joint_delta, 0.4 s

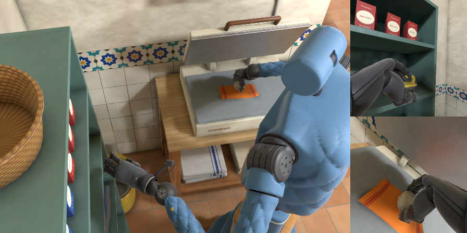R joints 11 51 -38 93 10 -66 85, 435 -444 50, 0 0 -100, 71 -70 0, 53, tips 17 11 124, 27 80 125, 6 81 125, -15 74 121. L joints -31 58 24 128 1 -25 101, 466 422 398, 77 -38 -52, -64 -54 -55, 43, tips 17 -17 123, 26 -76 125, 6 -76 125, -15 -76 121. Torso joints 629. Camera -81 843 1431, 38 -51 -77, -82 -58 -1

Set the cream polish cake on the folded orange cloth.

R515473475451478528512485t501514499i499492499m500493499r500500500 L500500500500500500500499t500501500i500500500m500500500r500500500
